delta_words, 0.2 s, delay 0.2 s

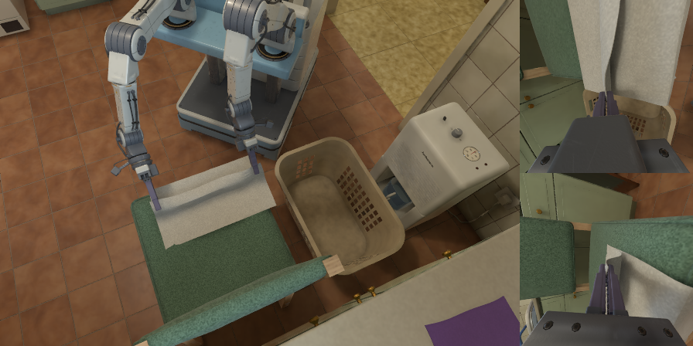R -287 1058 388, 37 43 -83, -17 90 39, 2. L 30 1056 526, 24 84 -49, -34 54 77, 2. Camera 1606, 4 90 44, 100 -4 0

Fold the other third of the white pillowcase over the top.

R left 6 down 27 away 14 tipaway 2 tipleft 1 open 14 L left 10 down 33 away 14 tipnear 8 cw 1 tipright 3 open 14
